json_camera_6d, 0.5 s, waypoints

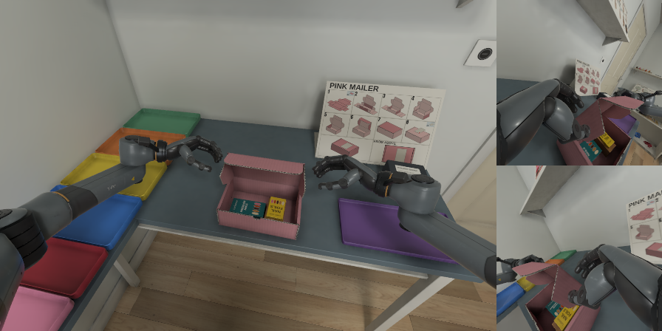R 200 32 647, -90 32 29, -8 -78 62, 36, tips 17 20 124, 26 73 124, 6 73 124, -15 73 121. L -105 -12 697, 81 58 -1, -50 70 -51, 36, tips 17 -21 123, 26 -73 125, 6 -73 125, -15 -73 121. Base. Head 9 41. Camera 1402, 0 -75 -66
{"right": {"position": [0.200, 0.032, 0.647], "rotation": [-0.421, -0.536, -0.731, -0.079, -0.782, 0.618], "gripper": 0.036, "thumb": [0.017, 0.020, 0.124], "index": [0.026, 0.073, 0.124], "middle": [0.006, 0.073, 0.124], "ring": [-0.015, 0.073, 0.121]}, "left": {"position": [-0.105, -0.012, 0.697], "rotation": [0.285, -0.423, -0.860, -0.505, 0.697, -0.510], "gripper": 0.036, "thumb": [0.017, -0.021, 0.123], "index": [0.026, -0.073, 0.125], "middle": [0.006, -0.073, 0.125], "ring": [-0.015, -0.073, 0.121]}, "base": [0.000, 0.000, 0.000], "head": [0.150, 0.720]}

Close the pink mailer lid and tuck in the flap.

{"right": {"position": [0.172, 0.024, 0.655], "rotation": [-0.415, -0.487, -0.768, -0.190, -0.780, 0.597], "gripper": 0.036, "thumb": [0.017, 0.020, 0.124], "index": [0.025, 0.073, 0.124], "middle": [0.006, 0.073, 0.124], "ring": [-0.014, 0.073, 0.121]}, "left": {"position": [-0.079, -0.013, 0.697], "rotation": [0.259, -0.384, -0.886, -0.583, 0.670, -0.460], "gripper": 0.036, "thumb": [0.017, -0.021, 0.123], "index": [0.025, -0.073, 0.125], "middle": [0.006, -0.073, 0.125], "ring": [-0.014, -0.073, 0.121]}, "base": [0.000, 0.000, 0.000], "head": [0.151, 0.720]}
